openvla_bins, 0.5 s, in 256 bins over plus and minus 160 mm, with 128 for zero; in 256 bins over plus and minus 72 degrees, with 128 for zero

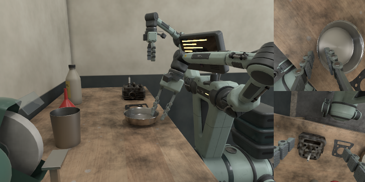R 85 -183 1112, 1 98 22, 11 22 -97, 116. L 89 92 760, -39 92 8, -89 -40 24, 30. Camera 304, -1 -98 -22

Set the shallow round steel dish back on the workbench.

128 128 128 128 128 128 255 146 48 116 128 128 128 176
